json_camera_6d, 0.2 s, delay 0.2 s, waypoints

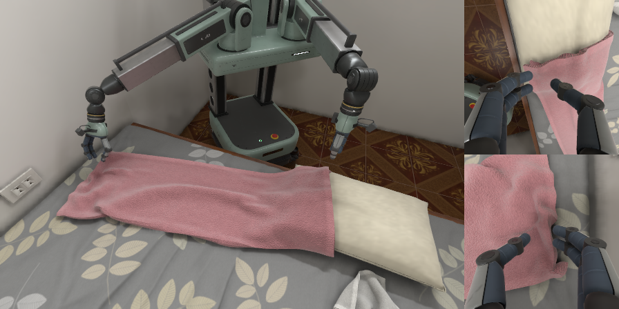R -543 9 933, -16 93 33, -95 -23 21, 34, tips 0 -26 145, 12 25 147, -12 25 147. L 349 -10 783, -4 80 60, -53 49 -69, 27, tips 0 23 145, 12 -22 146, -12 -21 147. Camera 775, 1 -69 -73
{"right": {"position": [-0.543, 0.009, 0.933], "rotation": [-0.267, 0.280, -0.922, -0.951, -0.231, 0.205], "gripper": 0.034, "thumb": [0.000, -0.026, 0.145], "index": [0.012, 0.025, 0.147], "middle": [-0.012, 0.025, 0.147]}, "left": {"position": [0.349, -0.010, 0.783], "rotation": [0.850, 0.340, -0.402, -0.525, 0.492, -0.694], "gripper": 0.027, "thumb": [0.000, 0.023, 0.145], "index": [0.012, -0.022, 0.146], "middle": [-0.012, -0.021, 0.147]}}

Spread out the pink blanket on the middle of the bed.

{"right": {"position": [-0.538, -0.001, 0.929], "rotation": [-0.271, 0.297, -0.916, -0.951, -0.230, 0.206], "gripper": 0.035, "thumb": [0.000, -0.026, 0.145], "index": [0.012, 0.026, 0.147], "middle": [-0.012, 0.025, 0.147]}, "left": {"position": [0.348, -0.011, 0.782], "rotation": [0.850, 0.342, -0.402, -0.526, 0.488, -0.697], "gripper": 0.027, "thumb": [0.000, 0.023, 0.145], "index": [0.012, -0.022, 0.147], "middle": [-0.012, -0.022, 0.147]}}
